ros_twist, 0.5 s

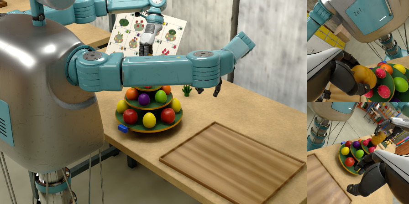R 483 -310 1082, -1 0 -100, -21 98 0, 42, tips 15 18 124, 21 75 126, 4 75 125. L 442 -55 1139, -1 -1 -100, 89 46 -1, 48, tips 16 -14 124, 21 -78 125, 5 -75 125. Base. Camera -697 -1176 1897, 62 60 -51, 69 -73 -2

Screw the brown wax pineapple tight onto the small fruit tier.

right_twist: {linear: {x: 0.000, y: 0.000, z: 0.000}, angular: {x: 0.00, y: 0.00, z: 0.00}}
right_gripper: {position: 0.042}
right_thumb: {thumb_x: 0.000, thumb_y: 0.000, thumb_z: 0.000}
right_index: {index_x: 0.000, index_y: 0.000, index_z: 0.000}
right_middle: {middle_x: 0.000, middle_y: 0.000, middle_z: 0.000}
left_twist: {linear: {x: -0.001, y: 0.000, z: -0.002}, angular: {x: 0.00, y: -0.01, z: 0.00}}
left_gripper: {position: 0.055}
left_thumb: {thumb_x: 0.003, thumb_y: 0.019, thumb_z: 0.000}
left_index: {index_x: 0.000, index_y: -0.013, index_z: 0.000}
left_middle: {middle_x: 0.000, middle_y: -0.009, middle_z: 0.000}
cmd_vel: {linear: {x: 0.000, y: 0.000}, angular: {z: 0.000}}
